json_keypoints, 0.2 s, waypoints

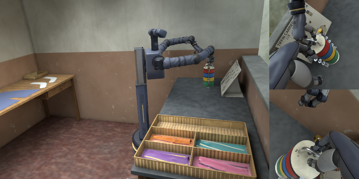R 626 118 1012, 0 0 -100, 33 94 0, 7, tips 15 34 125, 24 54 126, 6 57 126, -10 40 66, -21 39 60. L 539 242 1081, 0 0 -100, -57 82 0, 46, tips 15 -16 124, 23 -77 126, 6 -77 125, -10 -40 66, -21 -39 59. Base. Camera -105 -2141 1630, -4 94 -34, 100 1 -8
{"right": {"points": [625.0, 118.5, 1131.9, 621.1, 105.6, 1011.9, 630.0, 131.3, 1011.9], "thumb": [15.3, 33.6, 124.9], "index": [23.9, 54.2, 126.3], "middle": [6.3, 57.4, 125.5], "ring": [-9.6, 40.2, 65.8], "little": [-21.0, 38.9, 59.7]}, "left": {"points": [539.1, 242.2, 1201.5, 520.0, 268.8, 1081.5, 557.5, 214.6, 1081.5], "thumb": [15.4, -16.2, 124.2], "index": [23.4, -76.9, 125.6], "middle": [6.4, -77.4, 125.3], "ring": [-10.4, -39.9, 65.6], "little": [-21.4, -38.9, 59.2]}, "base": [0.0, 0.0, 0.000]}

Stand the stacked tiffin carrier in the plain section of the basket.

{"right": {"points": [625.0, 118.5, 1131.8, 622.3, 109.0, 1011.8, 628.9, 127.9, 1011.9], "thumb": [15.3, 39.6, 124.8], "index": [23.7, 49.8, 126.0], "middle": [6.3, 52.4, 125.5], "ring": [-9.6, 40.2, 66.3], "little": [-21.0, 38.8, 60.0]}, "left": {"points": [538.9, 242.2, 1201.6, 519.8, 268.8, 1081.5, 557.3, 214.7, 1081.6], "thumb": [15.4, -16.3, 124.2], "index": [23.3, -76.7, 125.5], "middle": [6.4, -77.8, 125.4], "ring": [-10.4, -40.0, 65.7], "little": [-21.3, -38.9, 59.3]}}
